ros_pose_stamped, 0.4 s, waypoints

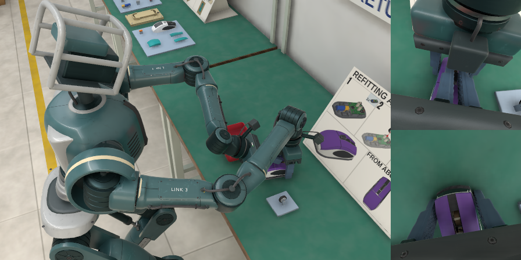R 583 -83 12, -1 0 -100, -5 -100 0, 53. L 551 -81 61, 86 -4 -51, -5 -100 0, 8. Base. Camera 210 -899 978, 9 74 -67, 98 -17 -6
right_pose: {position: {x: 0.5831, y: -0.0827, z: 0.0122}, orientation: {x: -1.000, y: 0.023, z: 0.005, w: 0.002}}
right_gripper: {position: 0.0533}
left_pose: {position: {x: 0.5506, y: -0.0809, z: 0.0606}, orientation: {x: 0.870, y: -0.021, z: 0.492, w: 0.011}}
left_gripper: {position: 0.0078}
base: {forward: 0.0000, left: 0.0000, turn_left: 0.000}

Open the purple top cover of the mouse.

right_gripper: {position: 0.0743}
left_pose: {position: {x: 0.5505, y: -0.0813, z: 0.0653}, orientation: {x: 0.866, y: -0.021, z: 0.499, w: 0.012}}
left_gripper: {position: 0.0003}
base: {forward: 0.0000, left: -0.0001, turn_left: 0.000}
